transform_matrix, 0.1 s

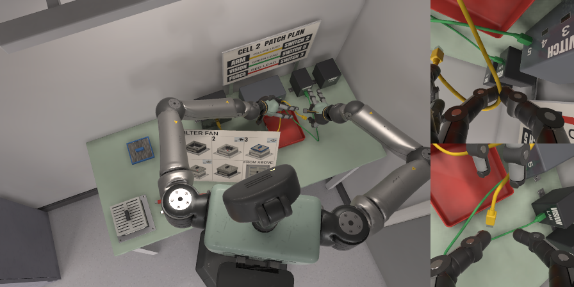R 610 -202 162, 36 29 -89, 92 7 39, 25, tips 0 -23 145, 23 102 129, 0 21 147, -23 101 131. L 654 -66 156, 54 -56 -63, 64 76 -12, 0, tips 0 4 145, 23 -78 145, 0 -7 148, -23 -78 145. Base. Camera -82 80 1620, 32 8 -94, 14 -99 -3
right matrix: -0.171 0.918 0.357 0.610 0.956 0.067 0.287 -0.202 0.240 0.390 -0.889 0.162; gripper: 0.025; thumb: 0.000 -0.023 0.145; index: 0.023 0.102 0.129; middle: 0.000 0.021 0.147; ring: -0.023 0.101 0.131
left matrix: -0.546 0.639 0.542 0.654 0.333 0.759 -0.559 -0.066 -0.769 -0.124 -0.627 0.156; gripper: 0.000; thumb: 0.000 0.004 0.145; index: 0.023 -0.078 0.145; middle: 0.000 -0.007 0.148; ring: -0.023 -0.078 0.145
base: 0.000 0.000 0.000

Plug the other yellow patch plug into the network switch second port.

right matrix: -0.141 0.899 0.414 0.599 0.919 -0.037 0.394 -0.207 0.369 0.436 -0.821 0.148; thumb: 0.000 -0.022 0.145; middle: 0.000 0.020 0.147; ring: -0.023 0.103 0.129
left matrix: -0.546 0.638 0.542 0.654 0.332 0.759 -0.559 -0.066 -0.769 -0.125 -0.627 0.156; thumb: 0.000 -0.020 0.129; middle: 0.000 0.032 0.121
